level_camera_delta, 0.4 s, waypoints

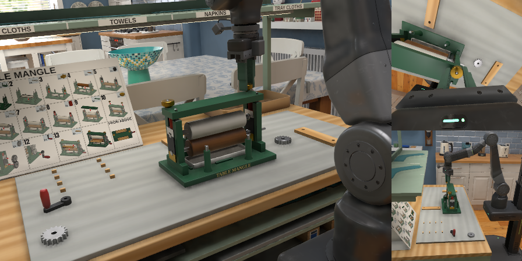R 121 204 951, 0 100 0, 58 0 81, 29. Base. Camera 1184, -2 32 95, 100 7 0

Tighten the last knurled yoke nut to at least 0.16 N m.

R500500500500501500516 B500500500
